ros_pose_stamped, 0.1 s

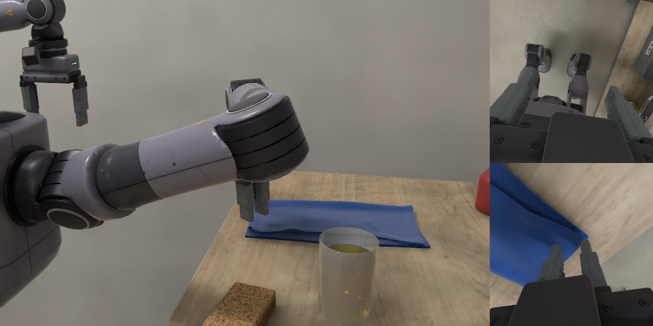R 278 -459 49, 6 -5 -100, -78 62 -8, 25. L 338 -51 187, 0 0 -100, 0 -100 0, 94. Camera -564 -612 426, 93 19 -32, 20 -98 0
right_pose: {position: {x: 0.2779, y: -0.4587, z: 0.0485}, orientation: {x: -0.437, y: 0.899, z: -0.037, w: 0.016}}
right_gripper: {position: 0.0246}
left_pose: {position: {x: 0.3377, y: -0.0512, z: 0.1869}, orientation: {x: -1.000, y: 0.000, z: 0.000, w: 0.000}}
left_gripper: {position: 0.0940}

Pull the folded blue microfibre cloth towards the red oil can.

right_pose: {position: {x: 0.2842, y: -0.4586, z: 0.0637}, orientation: {x: -0.400, y: 0.916, z: -0.040, w: 0.014}}
right_gripper: {position: 0.0276}
left_pose: {position: {x: 0.3377, y: -0.0511, z: 0.1868}, orientation: {x: -1.000, y: 0.000, z: 0.000, w: 0.000}}
